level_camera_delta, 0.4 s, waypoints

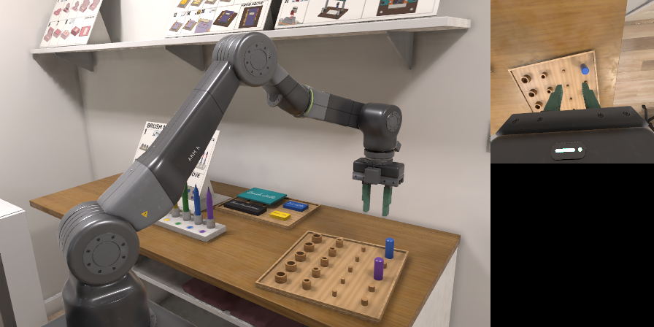R 310 392 936, -1 100 0, 78 1 -62, 38. Base. Camera 529, -1 27 96, 100 4 0

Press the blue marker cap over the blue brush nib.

R534548485500500499500 B500500500
